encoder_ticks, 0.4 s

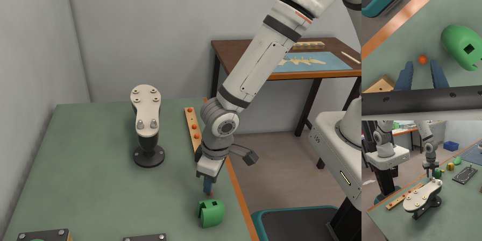R joints -11 36 115 -1 29 42, 529 89 823, 0 -1 -100, 51 86 -1, 30. Torso joints 480. Camera 666 557 1404, -9 -79 -61, -100 9 2
1924,2457,3358,2038,2378,2530,30,480

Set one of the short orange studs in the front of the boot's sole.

1921,2466,3354,2034,2375,2539,30,480
